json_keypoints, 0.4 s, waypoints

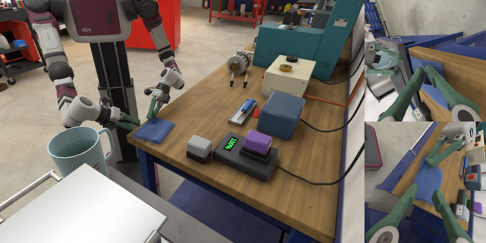R 426 100 938, -29 71 -64, 40 70 59, 34. L 346 176 907, 61 -50 -62, -53 33 -78, 2. Camera 1132 157 1453, -79 16 -59, 20 98 0
{"right": {"points": [460.7, 14.8, 1015.6, 415.6, 81.1, 922.3, 437.2, 118.8, 954.3]}, "left": {"points": [272.5, 235.2, 981.7, 339.6, 179.3, 898.6, 351.4, 172.0, 916.1]}}

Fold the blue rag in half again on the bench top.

{"right": {"points": [456.8, 31.3, 995.7, 411.7, 97.5, 902.4, 433.3, 135.3, 934.3]}, "left": {"points": [272.5, 235.4, 981.6, 340.1, 179.2, 899.5, 350.8, 172.6, 915.1]}}
